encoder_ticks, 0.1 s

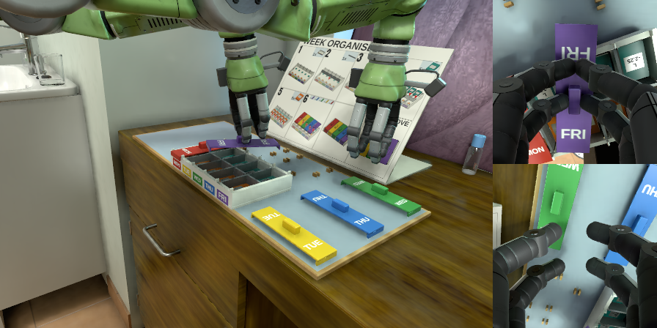R joints 2 16 58 25 137 123 -63, 605 -217 101, -1 1 -100, -95 -30 1, 20, tips 18 -18 147, 18 18 146, -18 18 146, -18 -18 146. L joints -30 -17 83 36 33 -112 135, 494 -26 97, 18 -4 -98, -36 -93 -2, 0, tips 18 6 146, 18 -7 146, -18 -12 147, -18 12 147. Torso joints 688. Base. Camera 81 -541 309, 57 73 -39, 80 -60 4
2074,2229,2713,2329,3611,3452,1336,20,18,-18,147,18,18,146,-18,18,146,-18,-18,146,1706,1850,2992,2463,2429,775,3583,0,18,6,146,18,-7,146,-18,-12,147,-18,12,147,688,0,0,2048

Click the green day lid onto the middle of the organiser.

2127,2337,2571,2323,3648,3382,1472,20,18,-18,147,18,18,146,-18,18,147,-18,-18,146,1599,1893,2979,2407,2361,809,3842,0,18,4,145,18,-3,144,-18,-6,145,-18,7,145,688,0,0,2048
